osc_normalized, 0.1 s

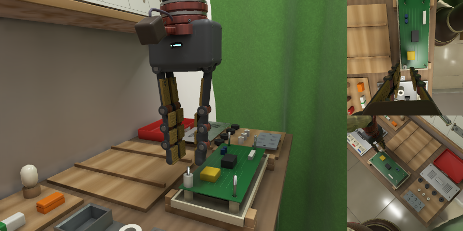R 626 -95 923, -1 0 -100, -79 61 1, 27. Camera 705 248 1056, -16 -96 -22, -98 18 -3

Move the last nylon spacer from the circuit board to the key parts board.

[-0.001, -0.002, -0.041, 0.000, 0.000, 0.000, 0.59]
